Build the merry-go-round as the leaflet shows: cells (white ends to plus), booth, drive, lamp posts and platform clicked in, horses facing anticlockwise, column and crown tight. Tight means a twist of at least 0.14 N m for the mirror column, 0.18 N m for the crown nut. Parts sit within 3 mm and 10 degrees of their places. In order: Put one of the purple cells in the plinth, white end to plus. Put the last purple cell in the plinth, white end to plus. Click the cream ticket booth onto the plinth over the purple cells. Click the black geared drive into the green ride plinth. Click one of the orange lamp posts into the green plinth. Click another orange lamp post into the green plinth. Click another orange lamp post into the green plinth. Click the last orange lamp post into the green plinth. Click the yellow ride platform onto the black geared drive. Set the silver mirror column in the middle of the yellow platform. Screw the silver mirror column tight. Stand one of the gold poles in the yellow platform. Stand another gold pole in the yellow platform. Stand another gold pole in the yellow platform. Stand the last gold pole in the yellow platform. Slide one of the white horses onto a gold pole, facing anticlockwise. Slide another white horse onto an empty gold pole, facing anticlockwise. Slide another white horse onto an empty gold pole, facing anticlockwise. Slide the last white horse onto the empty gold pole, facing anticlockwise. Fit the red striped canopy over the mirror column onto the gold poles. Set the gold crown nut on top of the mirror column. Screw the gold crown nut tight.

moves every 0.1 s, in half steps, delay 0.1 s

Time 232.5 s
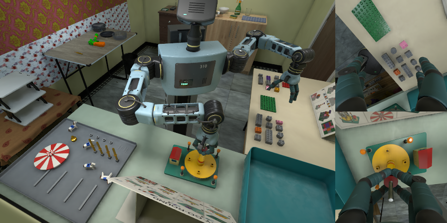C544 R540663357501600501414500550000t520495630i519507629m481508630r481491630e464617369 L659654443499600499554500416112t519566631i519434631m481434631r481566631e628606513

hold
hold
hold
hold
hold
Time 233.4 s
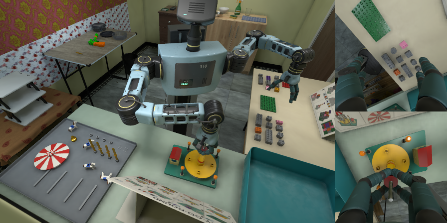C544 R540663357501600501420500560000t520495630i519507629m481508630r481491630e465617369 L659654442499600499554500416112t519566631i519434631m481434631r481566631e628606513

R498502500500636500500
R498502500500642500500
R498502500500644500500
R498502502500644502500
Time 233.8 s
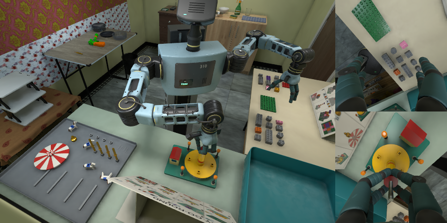C544 R540663357502600500491500600000t520495630i519507629m481508630r481491630e464619369 L659654443499600499554500416112t519566631i519434631m481434631r481566631e628606513

R498500500500642502500
R498500500500642502500
R498502500500642500500
R498502502500644500500
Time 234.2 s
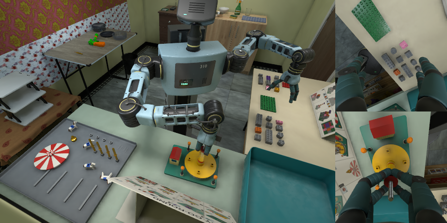C544 R540663357501600499557500582000t520495630i519507629m481508630r481491630e465621370 L659654442499600499554500416112t519566631i519434631m481434631r481566631e628606513

R498500502500644500500
R498500500500644500500
R498500500500642500500
R496502502500642500500
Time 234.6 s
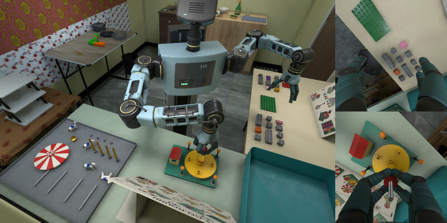C544 R540663357500600499599500517000t520495630i519507629m481508630r481491630e465623370 L659654442499600499554500416112t519566631i519434631m481434631r481566631e628606513

R496500502500642500500
R496500502500644500500
R498500500500644500500
R498502502500644500500
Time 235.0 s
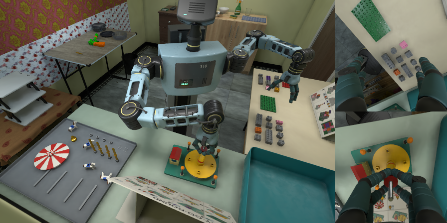C544 R539663357499600499581500441000t520495630i519507629m481508630r481491630e466625370 L659654442499600499554500416112t519566631i519434631m481434631r481566631e628606513

R498502502500642500500
R498500502500642500500
R498500502500642500500
R498500502500642500500
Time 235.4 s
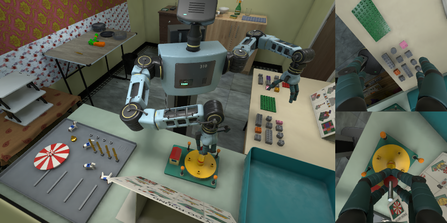C544 R539663357499600501515501401000t520495630i519507629m481508630r481491630e467628371 L659654442499600499554500416112t519566631i519434631m481434631r481566631e628606513

R498500502500644500500
R498500502500644500500
R498502502500644500500
R498500502500642500500
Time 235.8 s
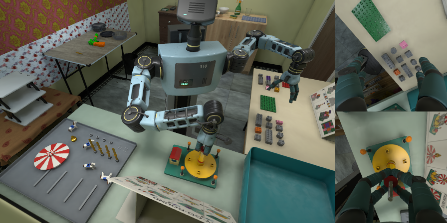C544 R540663357499600502439501421000t520495630i519507629m481508630r481491630e468632372 L659654442499600499554500416112t519566631i519434631m481434631r481566631e628606513

R498500502500634500500
R498500502500598500500
R498500502500556500500
hold
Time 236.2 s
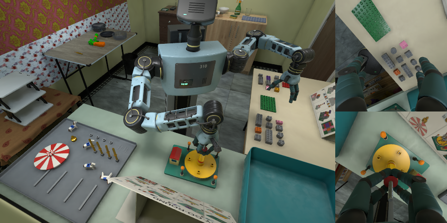C544 R540663357501600502402501479000t520495630i519507629m481508630r481491630e470636373 L659654442499600499554500416112t519566631i519434631m481434631r481566631e628606513

hold
hold
hold
R498500502500496500500t499506497i500490495m500489494r500511495e498490496
R498500502500490500500t499498499i500498498m500498498r500503498e494482494
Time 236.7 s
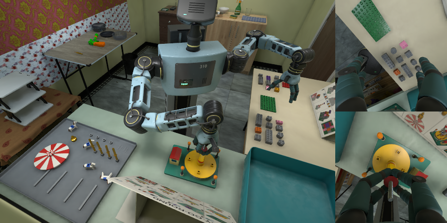C544 R540663357501600502402501481000t520495630i519507629m481508630r481491630e470636373 L659654442499600499554500416112t519566631i519434631m481434631r481566631e628606513

R498500502500474500500t499490501i500509501m500508501r500494501e487464489
R498500502500452500500t499487502i500512502m500511501r500490501e481452487
R500500502500418500500t499486502i500513502m500512501r500490501e479420481
R500498502500386500500i500512502m500510501r500492501e481424485
